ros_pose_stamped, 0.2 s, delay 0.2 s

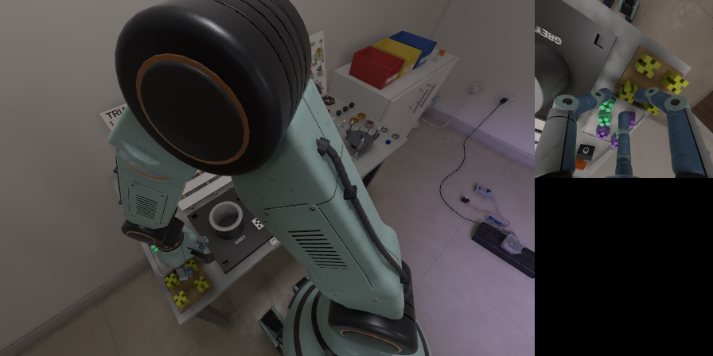R 310 212 85, 0 -1 -100, 0 100 -1, 37, tips 0 -29 146, 22 13 146, -22 13 145. Base. Camera 30 163 710, 46 -38 -80, -63 -78 0
pose: {position: {x: 0.3097, y: 0.2122, z: 0.0855}, orientation: {x: 0.002, y: -1.000, z: 0.003, w: 0.001}}
gripper: {position: 0.0372}
thumb: {thumb_x: 0.0000, thumb_y: -0.0286, thumb_z: 0.1459}
index: {index_x: 0.0222, index_y: 0.0128, index_z: 0.1455}
middle: {middle_x: -0.0221, middle_y: 0.0127, middle_z: 0.1455}
base: {forward: 0.0000, left: 0.0000, turn_left: 0.000}

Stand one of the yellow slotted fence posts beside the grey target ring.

pose: {position: {x: 0.3097, y: 0.2122, z: 0.0831}, orientation: {x: -0.001, y: -1.000, z: 0.003, w: 0.001}}
gripper: {position: 0.0423}
thumb: {thumb_x: 0.0000, thumb_y: -0.0292, thumb_z: 0.1462}
index: {index_x: 0.0254, index_y: 0.0149, index_z: 0.1465}
middle: {middle_x: -0.0254, middle_y: 0.0140, middle_z: 0.1465}
base: {forward: -0.0001, left: 0.0001, turn_left: 0.000}
